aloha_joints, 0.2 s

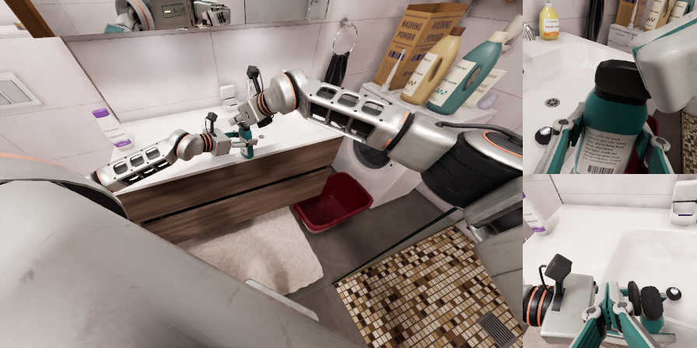R joints 88 -12 -86 66 -111 46 -7, 570 338 1034, 22 77 -60, 96 -28 0, 0. L joints 11 57 -20 117 -147 33 7, 634 319 924, 85 -41 -35, -43 -90 0, 57. Torso joints 280. Head 24 49. Camera 122 32 1363, 60 27 -75, 41 -91 0
[0.183, 0.989, -0.346, 2.036, -2.558, 0.568, 0.127, 0.40, 1.545, -0.206, -1.499, 1.144, -1.943, 0.811, -0.116, 0.00, 0.280, 0.420, 0.848]

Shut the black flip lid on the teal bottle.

[0.182, 0.989, -0.348, 2.031, -2.553, 0.565, 0.127, 0.33, 1.524, -0.210, -1.485, 1.070, -1.884, 0.801, -0.223, 0.00, 0.280, 0.420, 0.848]
